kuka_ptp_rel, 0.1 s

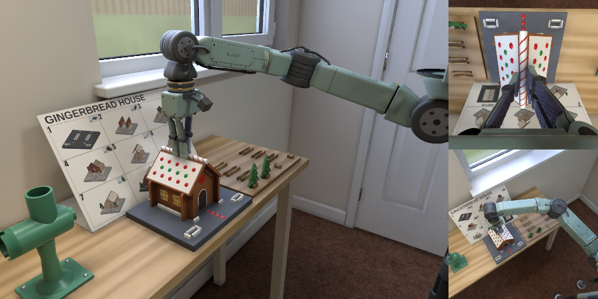R joints -6 104 -85 66 -79 100 -110, 700 406 172, 0 1 -100, -7 100 1, 12. Torso joints 617. Base. Camera 154 910 475, 59 -72 -38, -77 -63 0

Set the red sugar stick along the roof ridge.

PTP_REL {A1 -0.03, A2 -0.01, A3 -0.02, A4 -0.09, A5 -0.02, A6 0.00, A7 -0.08}
GRIP(26.1)
